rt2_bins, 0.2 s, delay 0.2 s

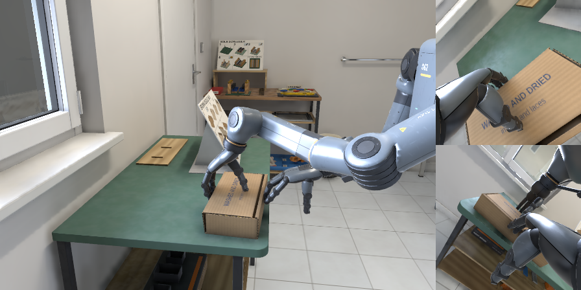R 468 -4 37, 28 -1 -96, 96 5 28, 96, tips 17 -13 122, 29 106 123, 6 104 125, -18 105 122. L 638 -19 67, -28 1 -96, -95 15 28, 86, tips 16 2 124, 29 -101 124, 6 -99 124, -17 -97 121. Base. Camera 546 909 489, 13 -95 -29, -99 -13 -1

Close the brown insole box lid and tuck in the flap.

0 130 128 127 128 128 128 0 128 128 128 128 128 128 128 129 128 128 129 128 126 128 128 128 128 128 58 128 128 128 128 131 128 128 130 127 128 130 128 128 128 128
